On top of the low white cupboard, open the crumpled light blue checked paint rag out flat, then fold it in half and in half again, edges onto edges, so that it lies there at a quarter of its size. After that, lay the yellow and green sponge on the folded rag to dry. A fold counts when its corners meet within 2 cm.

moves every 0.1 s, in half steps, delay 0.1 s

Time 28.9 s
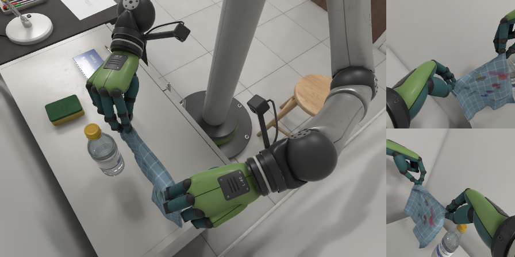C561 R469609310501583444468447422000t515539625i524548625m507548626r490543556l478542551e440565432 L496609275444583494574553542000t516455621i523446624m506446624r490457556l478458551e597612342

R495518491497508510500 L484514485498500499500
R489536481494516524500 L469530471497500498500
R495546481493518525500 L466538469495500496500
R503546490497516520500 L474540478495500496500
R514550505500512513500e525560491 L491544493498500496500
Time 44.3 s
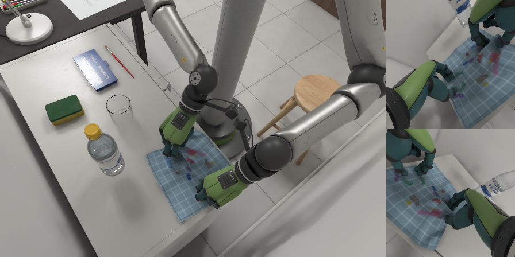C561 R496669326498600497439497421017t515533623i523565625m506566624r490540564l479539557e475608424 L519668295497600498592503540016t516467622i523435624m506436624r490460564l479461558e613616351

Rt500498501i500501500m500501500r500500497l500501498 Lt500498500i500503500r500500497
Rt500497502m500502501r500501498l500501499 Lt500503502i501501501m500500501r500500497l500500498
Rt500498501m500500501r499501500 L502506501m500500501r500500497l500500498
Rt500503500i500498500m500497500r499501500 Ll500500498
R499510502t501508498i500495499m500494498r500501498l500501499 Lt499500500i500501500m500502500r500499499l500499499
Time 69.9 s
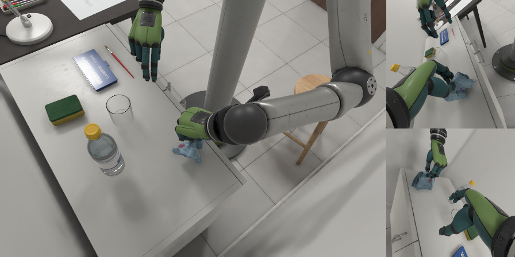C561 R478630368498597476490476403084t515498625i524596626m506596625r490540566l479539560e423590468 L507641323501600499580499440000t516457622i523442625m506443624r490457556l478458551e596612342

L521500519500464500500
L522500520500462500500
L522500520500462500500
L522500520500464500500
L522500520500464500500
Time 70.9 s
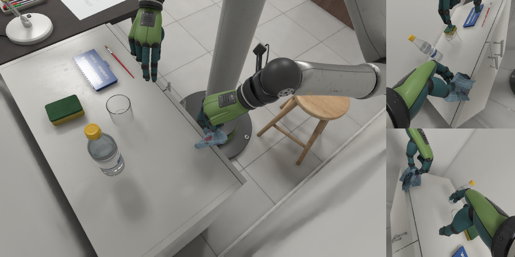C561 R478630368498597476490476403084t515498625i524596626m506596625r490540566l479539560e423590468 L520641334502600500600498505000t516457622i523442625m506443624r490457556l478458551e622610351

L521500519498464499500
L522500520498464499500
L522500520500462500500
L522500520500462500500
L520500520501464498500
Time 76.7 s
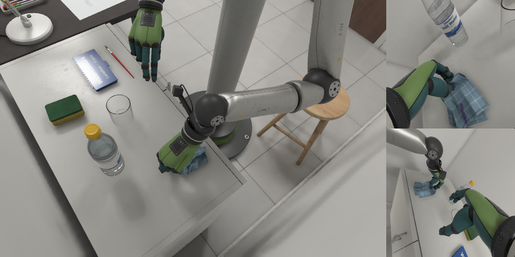C561 R478630368498597476490476403084t515498625i524596626m506596625r490540566l479539560e423590468 L493666315505600504579493561000t515457622i523443625m506443624r490457556l478458551e589629356

L500488500t500518502i501489501m500488501r500502508
L503464502t500517502r500502507l501501506
L508442503500502500500t500505500i500499500m500500501
L509442505500510500500t500504500i500498500m500498500r500500502l500501502
L511460506502518501500t500507500i500493500m500493500r500500501l500500501
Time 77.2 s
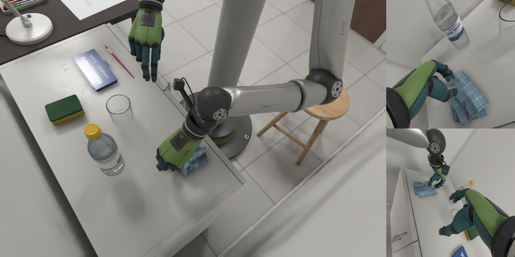C561 R478630368498597476490476403084t515498625i524596626m506596625r490540566l479539560e423590468 L494659315505600504579493560025t515473624i524433625m506433625r490460565l479461558e590627354

L515478507500526503500r500500501l500500501
L517492508500532503500
L518500506502536504500
L515500507502536504500t500501500
L516500505502536504500
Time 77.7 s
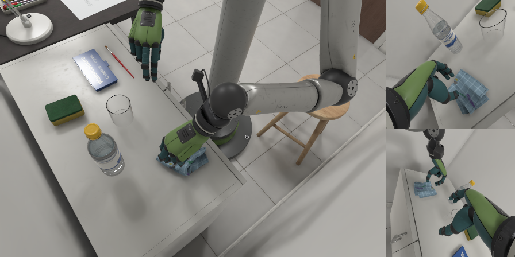C561 R478630368498597476490476403084t515498625i524596626m506596625r490540566l479539560e423590468 L497653317504600503592495539039t515480624i524426625m506426625r490460566l479461559e596623351

L518500506502536504500
L518500506501536506500
L517498508499536504500
L517498508500536503500
L516500505502536504500
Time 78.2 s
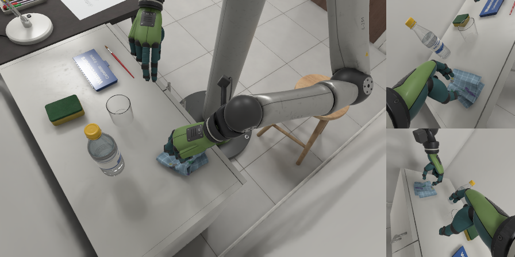C561 R478630368498597476490476403084t515498625i524596626m506596625r490540566l479539560e423590468 L502653319501600502600499505039t515480624i524426625m506426625r490460566l479461560e602619349

L516500505502538504500
L518498506502536504500
L518498506502536504500
L516500505500536503500
L515500507500536503500
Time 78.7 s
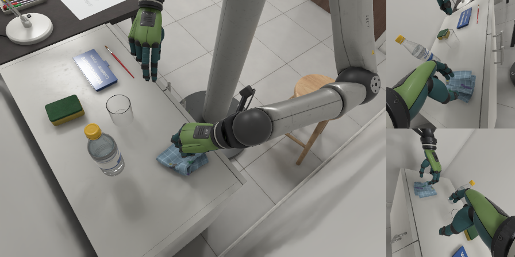C561 R478630368498597476490476403084t515498625i524596626m506596625r490540566l479539560e423590468 L506652320498600503596503472039t515480624i524426625m506426625r490460566l479461560e603616347

L517500508500536503500
L518498506502538504500
L516498505502536504500
L515500507500536503500
L515500507500534503500
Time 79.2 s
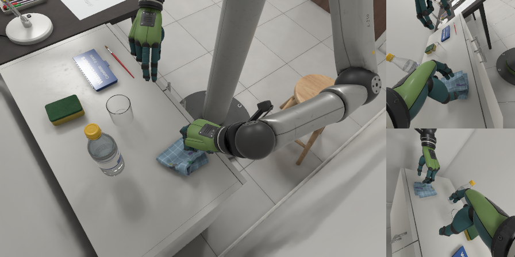C561 R478630368498597476490476403084t515498625i524596626m506596625r490540566l479539560e423590468 L511652322496600504581506441039t515480624i524426625m506426625r490460566l479461560e602615345

L509500502502520501500
hold
L502500501
L502500501500500500500
L500500500
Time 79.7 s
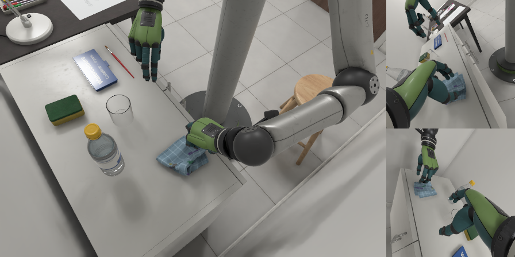C561 R478630368498597476490476403084t515498625i524596626m506596625r490540566l479539560e423590468 L513652323495600505570507429039t515480624i524426625m506426625r490460566l479461560e600614344

L500502497502500501500t500497500i500503500m500503500
L501508496509504507500i500502500m500501500
L505516494519506518500t500493499i500504499m500503499r500500499l500500499
L506520492523506523500t500499500i500501500m500501500r500501500l501500500
L505522491524508521500t500496499i500503499m500503499r500500499l501500499
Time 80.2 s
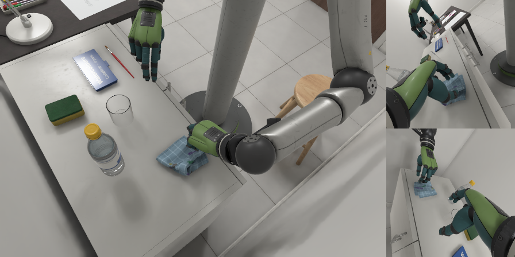C561 R478630368498597476490476403084t515498625i524596626m506596625r490540566l479539560e423590468 L513654322489599512567517428033t515477624i524429625m506428625r490460566l478461559e599616345

L503522492524508521500t500501500i500500501m500501500r500500501l500500501
L501524496522506520500t500498500i500501500r500499500l500500501
L499528502513504513500t500493499i499503500m500503500r500500498l500500498
L494530505t500502501i499500500m500500501r500500501l501500500
L491532508i500499501r500500501l500500501
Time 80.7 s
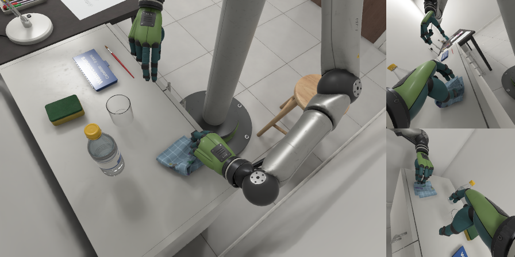C561 R478630368498597476490476403084t515498625i524596626m506596625r490540566l479539560e423590468 L513660322473591532558542430027t515473624i524431625m506430625r490460565l479461559e593620347

L491530511i501498500l500500501
L494520508
hold
hold
Lt500496500i500502500m500503500
Li500504500m500505500
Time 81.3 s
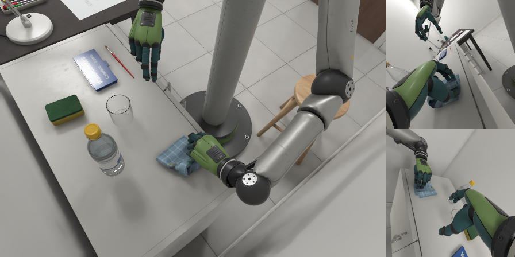C561 R478630368498597476490476403084t515498625i524596626m506596625r490540566l479539560e423590468 L511666324473591532558542430031t515476625i524430625m506430626r490460566l479461560e591622348

hold
Lt500496499i500501500m500502499
Lt500491498i499503500m500503499r500500498l500500498
L500498500t500496500i500504500m500505500r500501500l501500500
Li500504500r500500501l500500501
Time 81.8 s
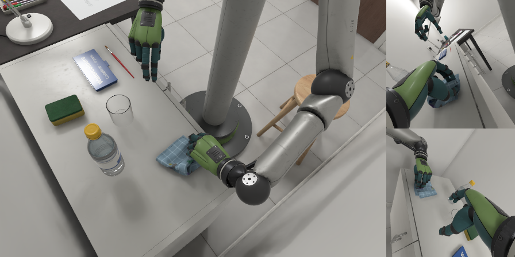C561 R478630368498597476490476403084t515498625i524596626m506596625r490540566l479539560e423590468 L511666324473591532558542430019t515469624i524434625m506435625r490460566l479461559e591622348

Lt499502501m501500500r500500501
Lt500496499i500502500m500502499r500499499l500500499
Lt500499500m500501500r500500499l501500500
Lt500498500m500501500
Lt500493498i499503499m500503499r500500499l500500499
Lt501487496i499506498m500506498r500500497l500500497
Lt501488496i499506498
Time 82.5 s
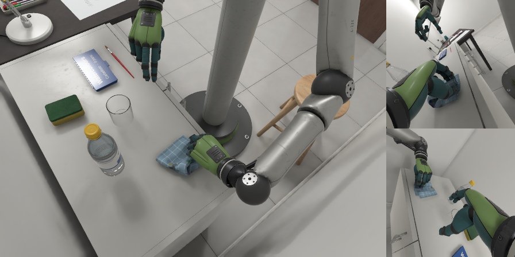C561 R478630368498597476490476403084t515498625i524596626m506596625r490540566l479539560e423590468 L511665324473591532558542430009t515464624i524439625m506440625r490460565l479461559e591622348

L501496498502500501500m500504499r500500497l501499497
L499482492508496506500r500500497
L498468486514490511500i500504499l501499498
L498460483515488514500t501494498m499503499r500500497l500500498
L499462484513490513500l500500498
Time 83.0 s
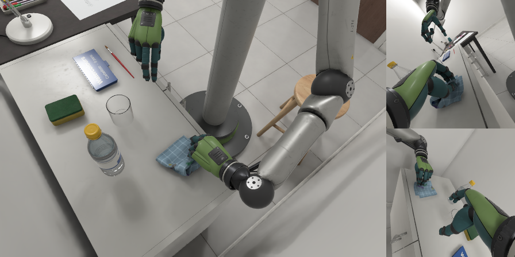C561 R478630368498597476490476403084t515498625i524596626m506596625r490540566l479539560e423590468 L511662322468588536558548434000t516457622i523443624m506444624r490460561l479460555e591621348

L500476490509494507500t501493498i499504499r500499497l500500498
Lm500503499l500499498
hold
Li499505499m500503499r499499499
Ll500499499
Lt500493497m500504498r500499499
Lt500492497i499506498r500498499
hold
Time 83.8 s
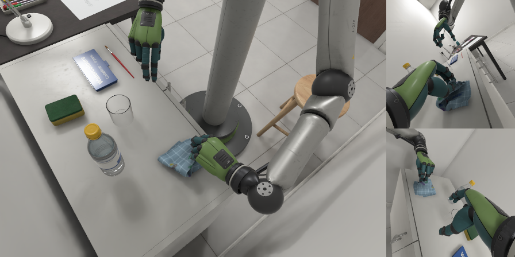C561 R478630368498597476490476403084t515498625i524596626m506596625r490540566l479539560e423590468 L511656320461583540558556441000t516457622i523443625m506446624r490457556l478458551e592621348

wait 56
R509510485498512493500t500503500i500496500m500496500
R518518471495524486500t500509500i500491500m500490500
R523522464493528482500t500511500i500489500m500488500
R521522463493530482500t500510500i500489500m500488500
R521524463495530484500t500510500i500489500m500493500
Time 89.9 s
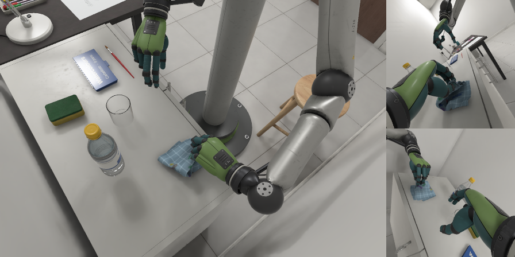C561 R481633363503596473475475407067t515506625i524588626m506587625r490540566l479539560e428597463 L511656320461583540558556441000t516457622i523443625m506446624r490457556l478458551e592621348

R522522462495530484500t500508500i500496500m500495500
R523522464493530482500t500502500i500496500m500496500e540538468
R523524464493530482500t500502500
R520524465493528482500t500502499i500496499r500500499
R521522466493528482500t500501500i500499500r499500500
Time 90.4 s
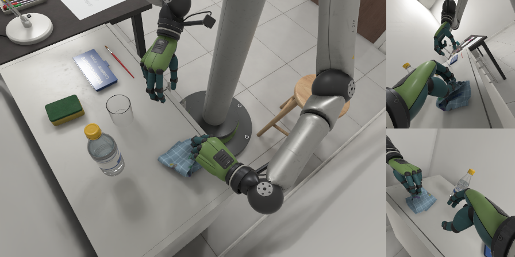C561 R487639353510594466446477419048t515515625i524577626m506577625r490540566l479539560e439608454 L511656320461583540558556441000t516457622i523443625m506446624r490457556l478458551e592621348

R523522464495530484500t500501500
R524522463495530484500i500501500
R521522463493530482500
R521524466492530484500r501500500e552524472
R521528466494526485500e549516472
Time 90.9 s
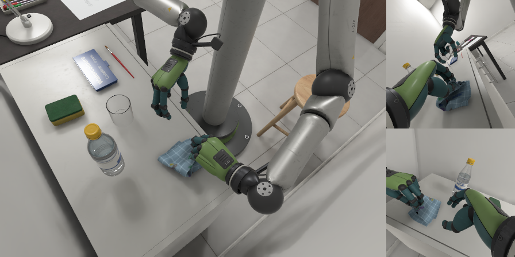C561 R493646343516589458423485438045t515517625i524576625m506577625r489540566l479539560e453618447 L511656320461583540558556441000t516457622i523443625m506446624r490457556l478458551e592621348

R522532469495524486500e540506471
R519538472e526494472
R517542475500504497500e514484473
R517548478e512484474
R515548481e518494481
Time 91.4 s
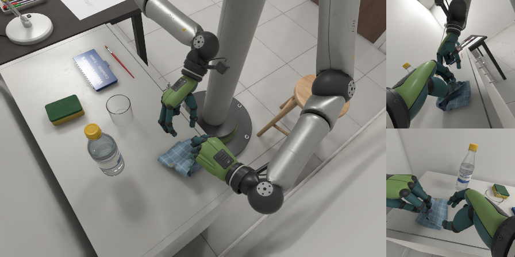C561 R498655334517586452413491452045t515517625i524577625m506577625r490540566l479539560e462619439 L511656320461583540558556441000t516457622i523443625m506446624r490457556l478458551e592621348

R509530489
hold
hold
hold
L500492497
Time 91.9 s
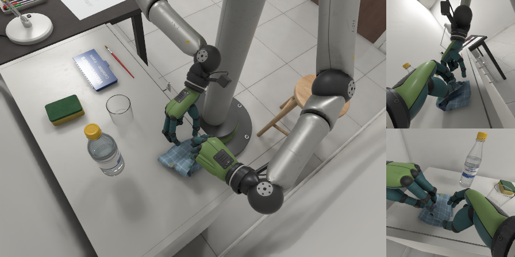C561 R500662332517586453413491452045t515517625i524577625m506577625r490540566l479539560e465618437 L511656320461583540558556441000t516457622i523443625m506446624r490457556l478458551e592621348

L498486496
L499482494
L501484496
L500490497
hold
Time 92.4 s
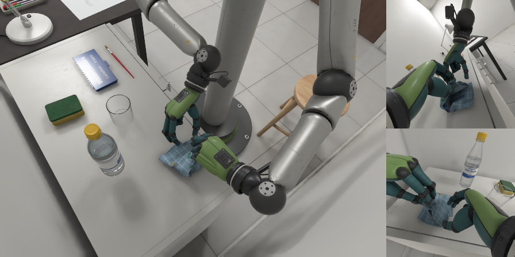C561 R500661332517586453413491452045t515517625i524577625m506577625r490540566l479539560e465618437 L511653319461583540558556441000t516457622i523443625m506446624r490457556l478458551e592621347

hold
hold
R498518499499500502500
R497534498499498502500
R500536497499496502500
R498528499
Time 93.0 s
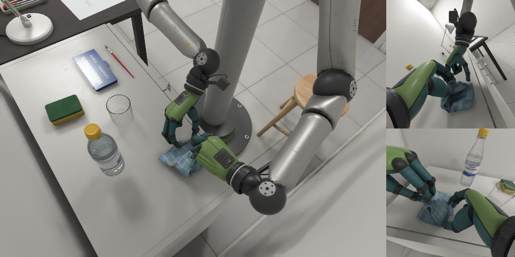C561 R500665332516586452413490452045t515517625i524577625m506577625r490540566l479539560e466619437 L511652319461583540558556441000t516457622i523443625m506446624r490457556l478458551e592620347

R500516500
hold
hold
Rt498499500
hold
Rt497499500
hold
hold
Rt497498500
hold
Rt496498500
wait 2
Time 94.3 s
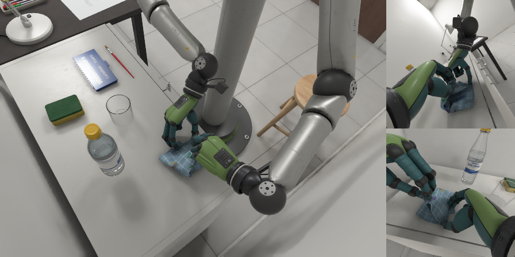C561 R500668331517586452414490451044t516517624i524577625m506577625r490540566l479539560e466620438 L511652319461583540558556441000t516457622i523443625m506446624r490457556l478458551e592620347

hold
R499508502
Rt496498500
hold
Rt495497500
hold
hold
hold
hold
hold
Rt494497500
hold
hold
hold
Rt494496500
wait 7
Rt493496501
hold
hold
hold
Rt494495499
hold
R499510502
hold
R499508502501500498500
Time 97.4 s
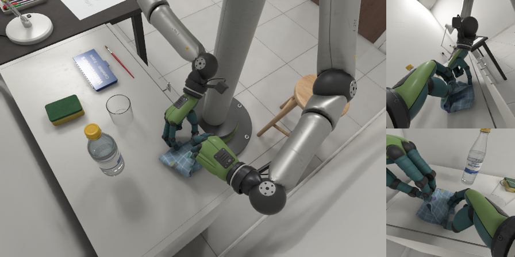C561 R500668331517586452414490451045t515517625i524577625m506577625r490540566l479539560e466620438 L511652319461583540558556441000t516457622i523443625m506446624r490457556l478458551e592620347

R499508502502500497500
R499508502504500498500
R499508502503500500500
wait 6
Rt495495499
hold
hold
hold
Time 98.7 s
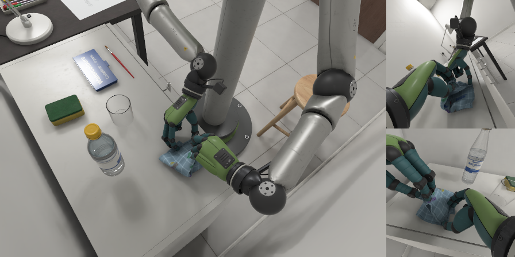C561 R500668331519586453413493451046t514516624i524577625m506577625r490540566l479539560e466620438 L511652319461583540558556441000t516457622i523443625m506446624r490457556l478458551e592620347

hold
Rt496497500
Rm500501500
Rt496498501
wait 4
Rm500499500
Rt497497500
hold
Rt497498500
hold
hold
hold
Rt497498500
hold
hold
hold
Rt498498500
hold
R499506502t499499500
R500506503t500506499i500497500m500497499r500500499l500500499
R504506505499502504500t501512499i499495500m500495499r500500497l501500497e501500498
R504506505t501515497i499493499m500493498e501500498
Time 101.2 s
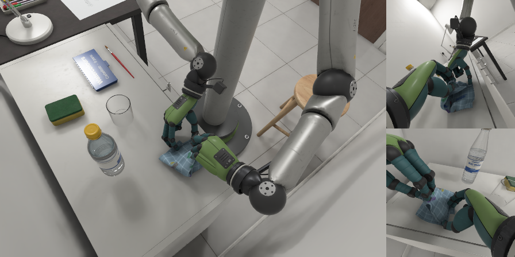C561 R500668331520586453413493450044t515517624i524576625m506576625r490540566l479539560e466620438 L511652319461583540558556441000t516457622i523443625m506446624r490457556l478458551e592620347

R502504504499502502500t500513498i499494499m500493499r500500497l501500497e503502500
R504504505499502502500t500509498i500494499m499493499r499500497e504502501
R505504506t500506499i500495500m499494500l500500498
R506504505499502502500i500496500m499495500r500500497l500500498
R505504504499502502500t500504500i500496500m500495500l500501498
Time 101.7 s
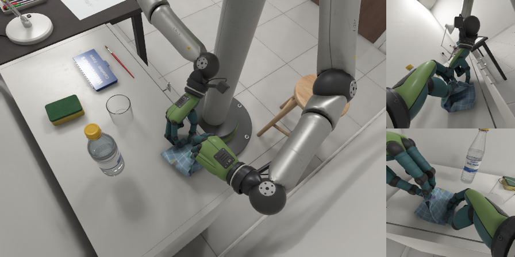C561 R501668332517586452413490452017t516535622i523566624m506567623r490540561l479539555e466620438 L511652319461583540558556441000t516457622i523443625m506446624r490457556l478458551e592620347

R506504505500502503500i500496499m500495499r500501497l500501498
R506504505499502504500t500504499i500496499m500494499l500501498
R506504505t500504499i500497499r500501498l500501498
R504504505498502503500i500498500m500496500r500501498
R504504505499502504500i500498500l500501499
